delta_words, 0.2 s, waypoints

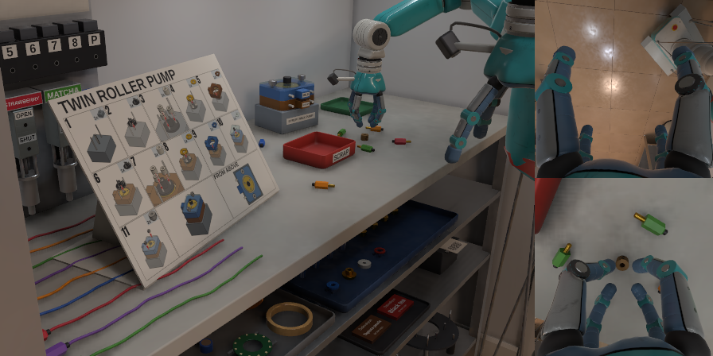R 250 434 1466, 0 100 1, 69 0 72, 32, tips 0 -22 123, 22 0 123, 0 23 123, -22 0 123. L 274 218 630, 0 100 0, -19 0 98, 126, tips 0 73 123, 73 0 123, 0 -73 123, -73 0 123. Base. Camera 484, 0 37 93, 100 -1 0

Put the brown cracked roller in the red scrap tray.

R down 2 tipaway 0t500500500i500500500m500500500r499500500 L right 0 B500500500
